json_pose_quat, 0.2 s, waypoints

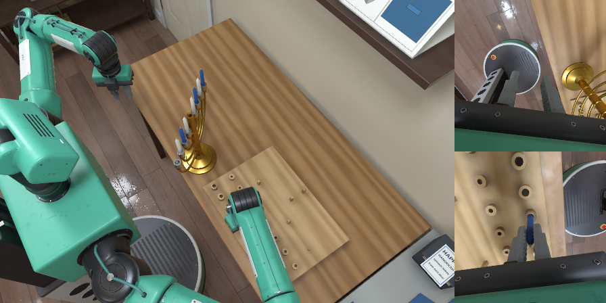R 420 -256 99, 0 0 -100, -100 6 0, 11. L 326 288 282, 0 0 -100, 83 -56 0, 34. Base. Camera 226 -487 1146, 26 40 -88, 81 -58 -3
{"right": {"position": [0.420, -0.256, 0.099], "rotation": [0.000, -0.684, 0.729, -0.002], "gripper": 0.011}, "left": {"position": [0.326, 0.288, 0.282], "rotation": [0.000, -0.882, -0.471, 0.000], "gripper": 0.034}, "base": [0.000, 0.000, 0.000]}

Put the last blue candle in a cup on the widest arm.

{"right": {"position": [0.416, -0.248, 0.134], "gripper": 0.000}, "left": {"position": [0.326, 0.289, 0.282], "rotation": [0.000, -0.882, -0.471, 0.001]}}
